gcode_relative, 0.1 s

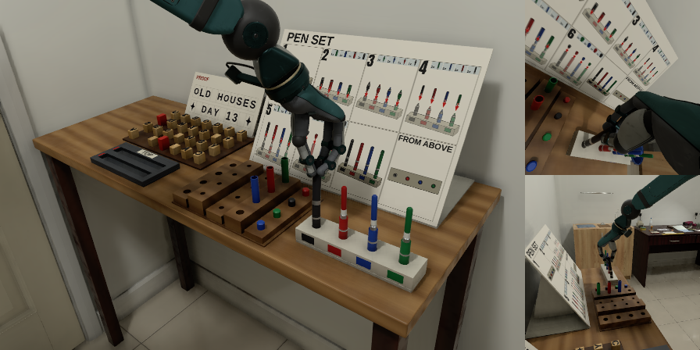R 671 -185 926, -12 -16 -98, 99 -5 -12, 0, tips 14 36 124, 23 54 125, 5 47 123. Camera 323 -692 1257, 39 78 -48, 88 -48 -7

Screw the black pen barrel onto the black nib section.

G91 G1 X0.5 Y-0.9 Z0.0 A0.4 B0.1 C-0.8 S0.0
